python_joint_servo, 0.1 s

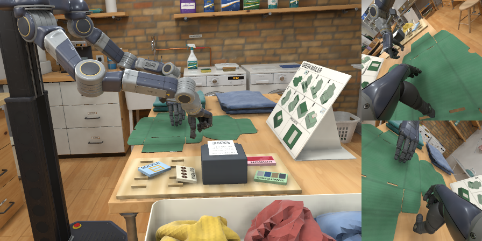R joints 29 57 -67 36 94 -62 -78, 618 -181 888, 3 6 -100, 37 93 7, 24, tips 16 20 106, 16 74 108, 6 43 74, -10 40 66, -21 39 60. L joints 34 50 -82 68 82 -58 -58, 506 56 885, 0 -2 -100, -18 98 -2, 96, tips 15 12 123, 21 -106 124, 4 -106 125, -13 -107 122, -28 -104 102. Torso joints 694. Base. Camera 627 -1327 1283, -6 96 -28, 100 5 -5
right.servo_j([0.507, 1.003, -1.162, 0.636, 1.643, -1.084, -1.369])
right.gripper.move(0.024)
right.move_thumb(0.016, 0.020, 0.106)
right.move_index(0.016, 0.074, 0.108)
right.move_middle(0.006, 0.043, 0.074)
right.move_ring(-0.010, 0.040, 0.066)
right.move_little(-0.021, 0.039, 0.060)
left.servo_j([0.598, 0.872, -1.425, 1.189, 1.429, -1.012, -1.004])
left.gripper.move(0.096)
left.move_thumb(0.015, 0.012, 0.123)
left.move_index(0.021, -0.106, 0.124)
left.move_middle(0.004, -0.106, 0.125)
left.move_ring(-0.013, -0.107, 0.122)
left.move_little(-0.028, -0.104, 0.102)
torso.move(0.694)
base.move(0.000, 0.000, 0.000)

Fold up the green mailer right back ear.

right.servo_j([0.497, 0.996, -1.158, 0.613, 1.647, -1.075, -1.390])
right.gripper.move(0.025)
right.move_index(0.017, 0.074, 0.107)
left.servo_j([0.590, 0.855, -1.428, 1.163, 1.429, -0.993, -1.031])
